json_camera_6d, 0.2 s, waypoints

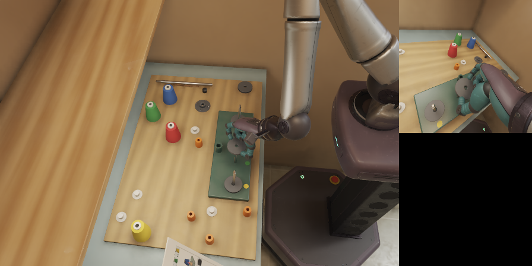R 109 43 974, -21 67 71, -53 -69 49, 33, tips 17 14 110, 16 78 109, 6 45 63, -10 43 56, -22 42 51. Base. Camera 1758, -5 -55 -83
{"arm": {"position": [0.109, 0.043, 0.974], "rotation": [-0.818, 0.277, -0.504, -0.534, -0.692, 0.485], "gripper": 0.033, "thumb": [0.017, 0.014, 0.110], "index": [0.016, 0.078, 0.109], "middle": [0.006, 0.045, 0.063], "ring": [-0.010, 0.043, 0.056], "little": [-0.022, 0.042, 0.051]}, "base": [0.000, 0.000, 0.000]}

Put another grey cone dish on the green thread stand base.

{"arm": {"position": [0.110, 0.051, 0.985], "rotation": [-0.817, 0.277, -0.505, -0.534, -0.692, 0.485], "gripper": 0.018, "thumb": [0.017, 0.021, 0.109], "index": [0.017, 0.073, 0.108], "middle": [0.006, 0.044, 0.063], "ring": [-0.010, 0.043, 0.056], "little": [-0.021, 0.041, 0.051]}, "base": [0.000, 0.000, 0.000]}
